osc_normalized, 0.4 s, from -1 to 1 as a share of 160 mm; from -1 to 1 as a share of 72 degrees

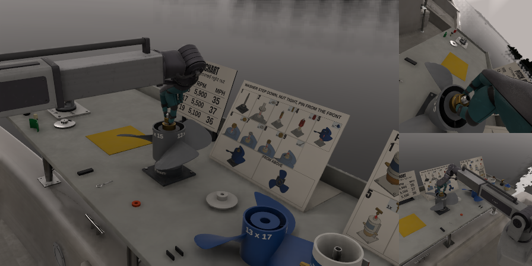R 748 -193 1017, 1 0 -100, 51 86 1, 5, tips 16 29 122, 16 66 123, 7 33 70, -8 29 64, -17 31 57. Base. Camera -207 -883 1470, 79 48 -39, 53 -85 4

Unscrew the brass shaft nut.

[0.002, 0.001, -0.004, -0.001, 0.003, -0.543, 0.83, 0.003, -0.048, 0.008, -0.004, 0.049, 0.007, 0.000, 0.000, 0.000, 0.000, 0.000, 0.000, 0.000, 0.000, 0.000, 0.000, 0.000, 0.000]
